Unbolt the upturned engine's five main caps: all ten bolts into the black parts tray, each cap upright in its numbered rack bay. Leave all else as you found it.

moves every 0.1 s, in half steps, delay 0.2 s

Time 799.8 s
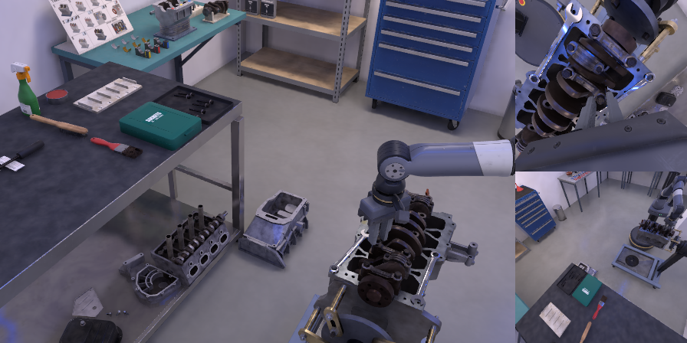C536 R575713468500600500404501473022e655632454

R502498500500608500500
R502498500500606502500
R502498502502608502500
R504498503500584500500
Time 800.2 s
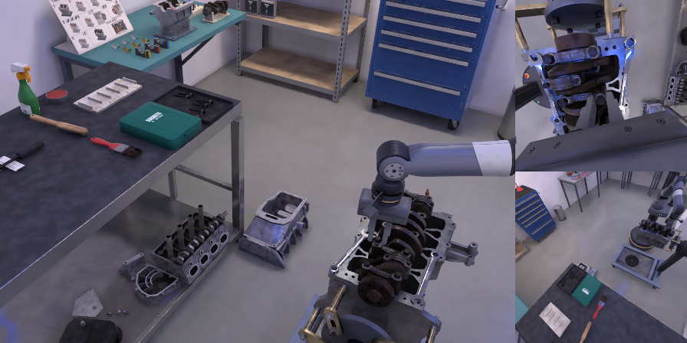C536 R574713468500600500414500551022e655633454

R504498501500542500500
hold
hold
R502498500500500500478
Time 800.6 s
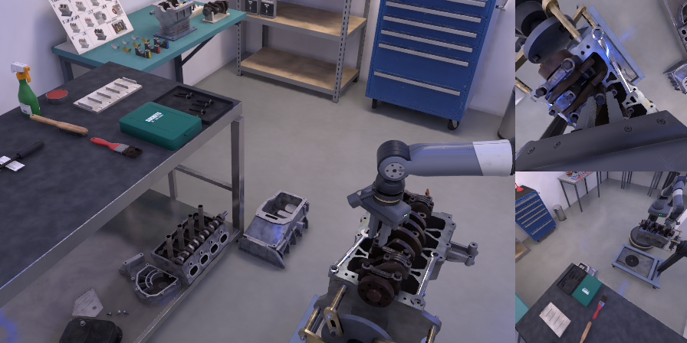C536 R575713468500600500439500580022e655632454

hold
hold
hold
hold
